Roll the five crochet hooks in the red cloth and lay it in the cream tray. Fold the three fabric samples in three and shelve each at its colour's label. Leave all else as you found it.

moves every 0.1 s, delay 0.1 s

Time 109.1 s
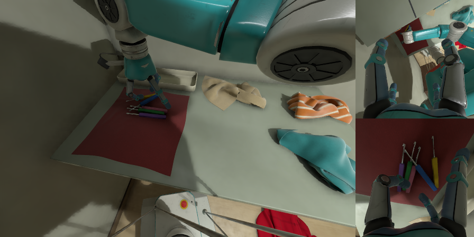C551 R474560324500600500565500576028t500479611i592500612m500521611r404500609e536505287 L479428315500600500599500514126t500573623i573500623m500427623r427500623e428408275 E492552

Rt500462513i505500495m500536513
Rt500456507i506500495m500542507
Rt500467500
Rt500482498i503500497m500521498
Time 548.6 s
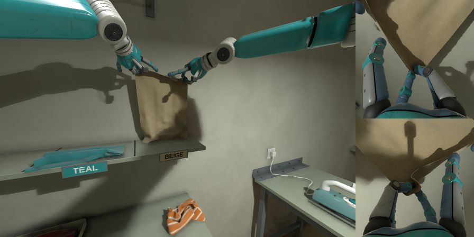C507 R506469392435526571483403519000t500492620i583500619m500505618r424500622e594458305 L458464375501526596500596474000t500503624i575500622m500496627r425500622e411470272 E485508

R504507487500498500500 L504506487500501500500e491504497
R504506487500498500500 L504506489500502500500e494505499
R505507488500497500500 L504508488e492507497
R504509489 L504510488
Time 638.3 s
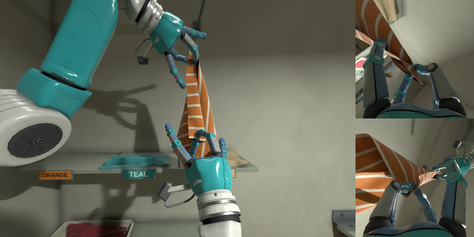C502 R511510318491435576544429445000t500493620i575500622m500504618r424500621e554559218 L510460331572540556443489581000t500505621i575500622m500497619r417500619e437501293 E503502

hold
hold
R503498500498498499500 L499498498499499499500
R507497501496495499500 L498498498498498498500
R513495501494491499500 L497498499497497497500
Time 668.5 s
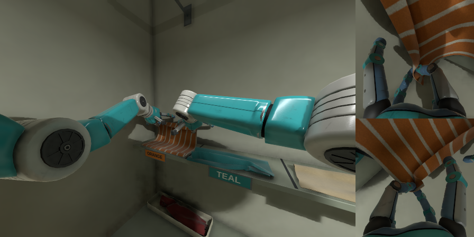C506 R518519381523541588511409539000t500493620i575500622m500502618r425500621e552502278 L476517407533541585515587453000t500505620i576500622m500497619r417500619e445513292 E508506

R501511500498500500500 L500512500498500502500
R499512499497500501500 L499512498497500502500
R498511496497499502500 L498512496497500502500
R497509492497498502500 L496510493497499502500
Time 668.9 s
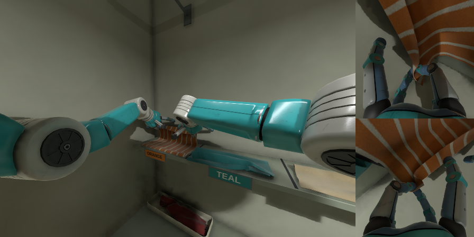C506 R518524382523544587511410543000t500493620i575500622m500502618r425500621e550502278 L475523407532545584512586450000t500505620i576500622m500497619r417500619e445513293 E508506

R497508489496498501500 L495507490497498502500
R496506488496499501500 L494506489497498503500
R495505488496499501500 L493506488497498503500
R494505488496498500500 L492506488497497502500
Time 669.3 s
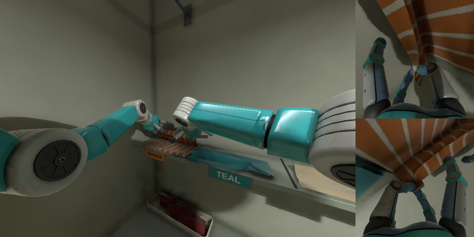C506 R516528378520549585512413548000t500493620i575500622m500502618r425500621e552506277 L473527404528549582510584446000t500505620i576500622m500497619r417500619e445517291 E508506

R494504488496497500500t500521484 L493507488497497502500
R495503488496497500500e507504500 L494506488497498502500
R495503488496497500500 L494505487496497502500
R494503488496496499500 L493505487496497503500
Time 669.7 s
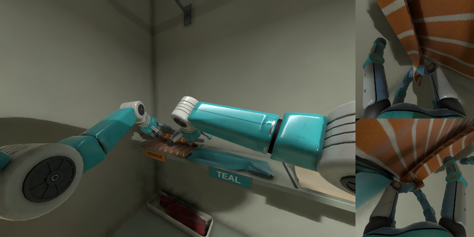C506 R514530373516554582510416554000t500494620i575500622m500502618r425500621e554508276 L470530399524554581510581443000t500505620i576500622m500497619r417500619e445522287 E508506

R493503487496496499500 L493505487497497503500
R493502486496496499500 L493505487497497502500
R493502486497496498500 L493503488497497502500
R493502487497496498500 L493503488497497502500
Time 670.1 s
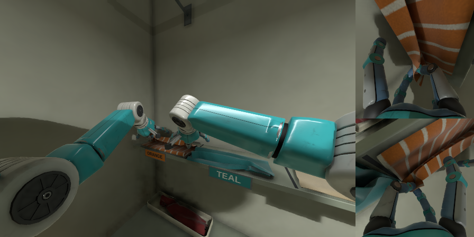C506 R511532368512559580505419559000t500494620i575500622m500502618r425500621e556511275 L467533393518559579510579439000t500505620i576500622m500497619r417500619e445526284 E508506

R493502487496496499500 L493503487497497502500
R494501487496497499500 L493503487497498501500
R494501487497497499500 L493502487497498501500
R494501489498498499500 L494501490498498501500
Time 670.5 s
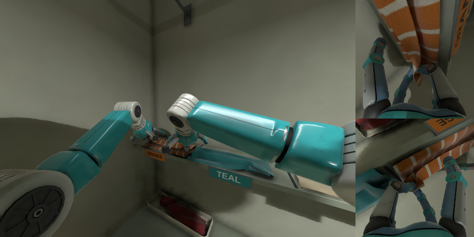C506 R508534362509563577500422563000t500494620i575500622m500502618r425500621e557513275 L464535388514563577511576436000t500505620i576500622m500497619r417500619e445530282 E508506

R496500493498499499500 L496501493e504503495
R498499496 L498500496499499500500e504501497
hold
hold
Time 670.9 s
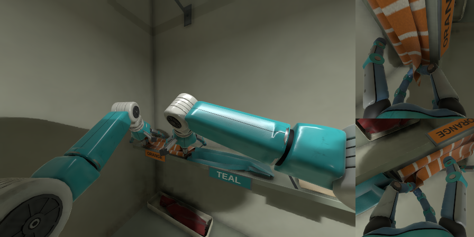C506 R506535360508564576498424565000t500494620i575500622m500502618r425500621e557514274 L463536386512564576511575435000t500505620i576500622m500497619r417500619e446531280 E508506

hold
hold
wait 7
R500496501 L499497500t500479483r497500498
R500493503t500514490i506500498m500481485r495500498 L499494502t500485489i505500498m500520483r496500498
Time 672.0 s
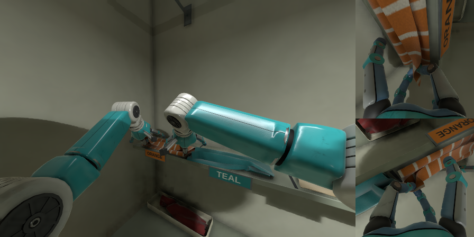C506 R506535360508564576498424565000t500494620i575500622m500502618r425500621e557514274 L463536386512564576511575434000t500505620i576500622m500497619r417500619e446531280 E508506

R500492503t500498499i511500494m500501499r489500494 L499493504t500503499i514500492m500500498r491500493
R500494502t500487503i515500491m500516505r484500491 L499494503t500514503i516500490m500485504r492500494
R500496501t500485503i514500490m500519505r488500493 L499496501t500517503i514500490m500482504r489500491
Rt500487503m500520506r490500492 Lt500515503i510500492m500482504
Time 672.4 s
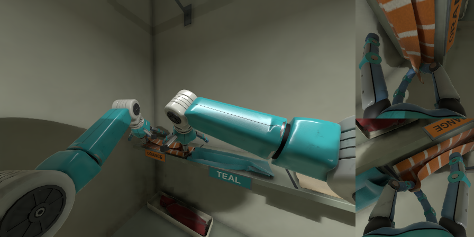C506 R506533362508564576498424565008t500487621i586500616m500508620r413500615e556512275 L462534387512564576511575434007t500512621i588500615m500491620r410500614e446530281 E508506

Rt500494501i507500495m500510502r493500494 Lt500506501m500491502
Rt500499500m500503500r497500497
Rt500501500i503500498m500499500r498500498
Rm500499500r497500497 Lt500499500m500501500
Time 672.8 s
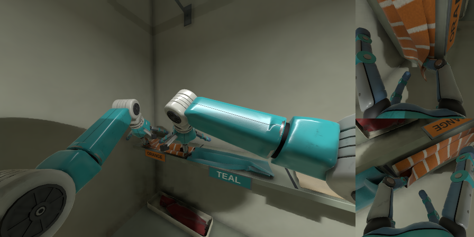C506 R506532362508564576498424565029t500478623i596500609m500521623r408500612e556512275 L463534387512564575511575434030t500522623i595500609m500478623r404500609e446529281 E508506

hold
Rr497500497 L500498499
Rr497500497
R500498498 L499498498
R501498495 L498498496
R501498491 L496499492
R501497486 L494499488
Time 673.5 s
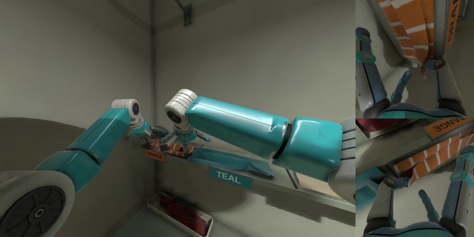C506 R506532361508565576498424565028t500479623i596500608m500521623r409500613e556512275 L462534387512564576511575434028t500521623i595500609m500479623r404500608e446530281 E508506

R502496483 L492499485
R502496482 L493498485
R501496482 L493498485500500501500
R501496482 L494498486
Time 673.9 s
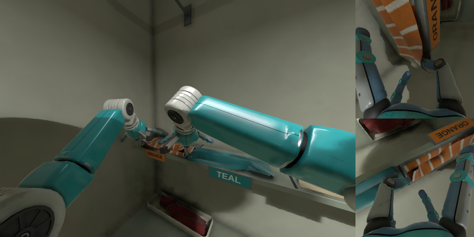C506 R507531354508564576498424565028t500479623i596500608m500521623r409500613e559516273 L459534381512564576511575435028t500521623i595500609m500479623r404500608e445534278 E508506

R501496482 L495498486
R501494483 L495495486
R500494483e507503499 L495494486
R500494483 L496494486
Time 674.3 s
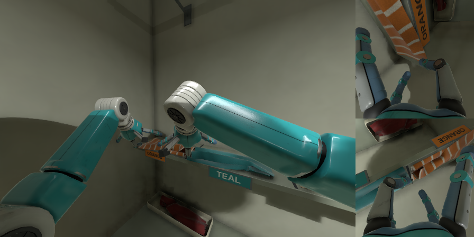C506 R507530347508564576498424565028t500479623i596500608m500521623r409500613e562519272 L457533375512564576511575435028t500521623i595500609m500479623r404500608e445537274 E508506

R501494483 L497494486
R501493483 L497493486
R501492483 L498493485
R501492483 L498492486
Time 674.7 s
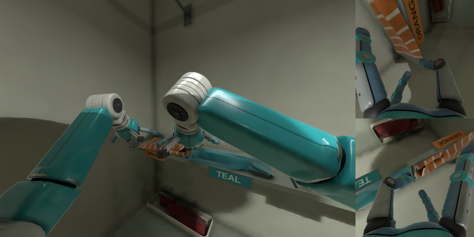C506 R508528340508564576498424565028t500479623i596500608m500521623r409500613e564520271 L455531369512564576511575435028t500521623i595500609m500479623r404500608e445540271 E508506

R501492483 L499491487
R500492483 L500491487
R500492484 L500491487
R500493487 L501492490
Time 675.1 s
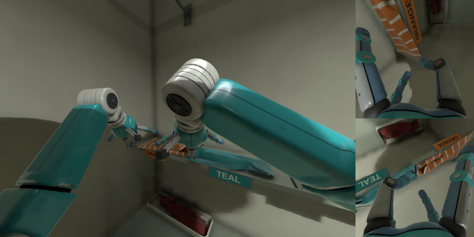C506 R508525333508564576498424565028t500479623i596500608m500521623r409500613e565522270 L455528364512564576511575435028t500521623i595500609m500479623r404500608e445541269 E508506

R500495491 L501493493
R500497495
hold
hold
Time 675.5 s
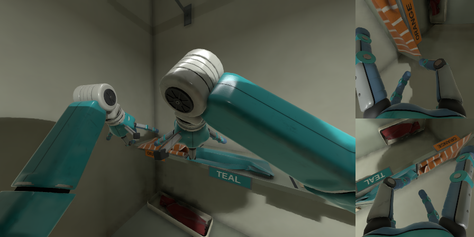C506 R508524330508564576498424565028t500479623i596500608m500521623r409500613e565523270 L455527362512564576511575435028t500521623i595500609m500479623r404500608e446542268 E508506

R500498502499498500500
R501498506498495500500
R501499511497493500500
R501500514496492501500 L500498499
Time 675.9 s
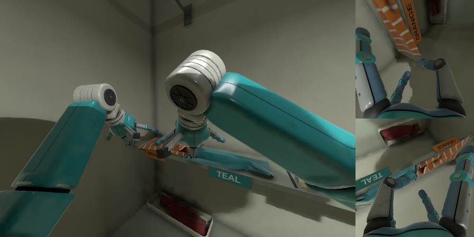C506 R508524332505566575495425566028t500479623i596500608m500521623r409500613e566522270 L455527362512564576511575435028t500521623i595500609m500479623r404500608e446542269 E508506

R501501515495492501500
R501502514496492500500
R500502513497492500500
R500502513497492501500
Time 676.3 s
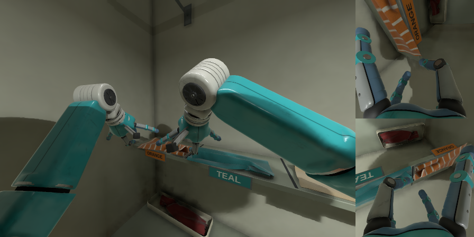C506 R508526338495571570487430570028t500479623i596500608m500521623r409500613e568520271 L455527362512564576511575435028t500521623i595500609m500479623r404500608e446542268 E508506

R500502513497493501500
R500502513498494501500
R499503513499494501500
R499504513499495500500
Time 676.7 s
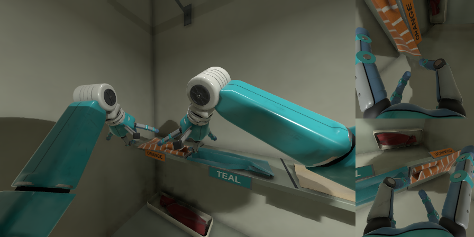C506 R508527344487573567481432571028t500479623i596500608m500521623r409500613e569519272 L455527362512564576511575435028t500521623i595500609m500479623r404500608e446542268 E508506

R498504513499496500500
R497503513499497500500
R498504512500497500500
R498506511
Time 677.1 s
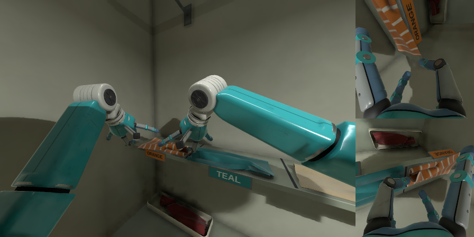C506 R507530351484575565476434571028t500479623i596500608m500521623r409500613e569517273 L455527362512564576511575434028t500521623i595500609m500479623r404500608e446542268 E508506

R498507510500498500500
R497506510500498500500
R496504512
R495503513
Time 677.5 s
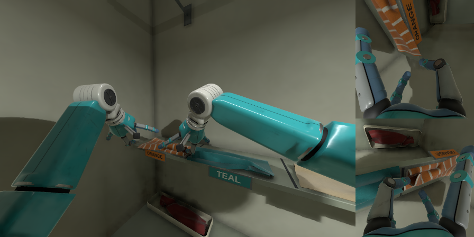C506 R506534356482575564475433570028t500479623i596500608m500521623r409500613e567515274 L455527362512564576511575435028t500521623i595500609m500479623r404500608e446542268 E508506

R494501512
R494499511
R495499509
R496499507
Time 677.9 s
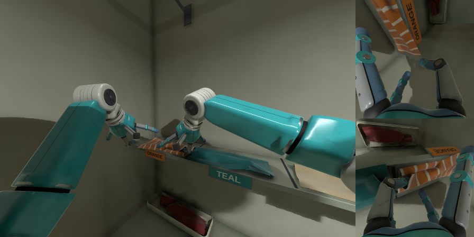C506 R504535361482575564475433570028t500479623i596500608m500521623r409500613e562512276 L455527362512564576511575435028t500521623i595500609m500479623r404500608e446542268 E508506

R498498503
hold
hold
R499497500
R498495501
